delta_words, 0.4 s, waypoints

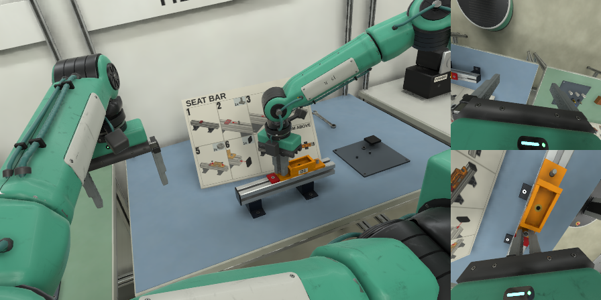R 76 555 727, 0 100 1, 76 0 -65, 12. L -227 341 446, 0 100 0, -93 0 -36, 110. Base. Camera 1520, -8 54 84, 99 15 0

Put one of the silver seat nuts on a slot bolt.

R left 1 up 3 ccw 5 open 13 L right 0 tipaway 0 B500500500
